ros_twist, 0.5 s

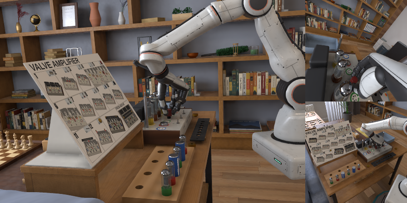R 497 -245 875, 9 -15 -99, -84 -54 0, 15, tips 19 45 176, 33 82 177, 9 80 178, -14 58 83, -30 58 75. Base. Camera 700 1028 1178, -10 -97 -20, -99 12 -6

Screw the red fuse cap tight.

twist: {linear: {x: 0.000, y: 0.001, z: 0.000}, angular: {x: 0.00, y: 0.00, z: 0.00}}
gripper: {position: 0.019}
thumb: {thumb_x: -0.012, thumb_y: -0.060, thumb_z: 0.018}
index: {index_x: 0.006, index_y: 0.030, index_z: 0.009}
middle: {middle_x: 0.002, middle_y: 0.033, middle_z: 0.013}
ring: {ring_x: 0.001, ring_y: -0.001, ring_z: 0.003}
little: {little_x: -0.001, little_y: 0.000, little_z: 0.003}
cmd_vel: {linear: {x: 0.000, y: 0.000}, angular: {z: 0.000}}
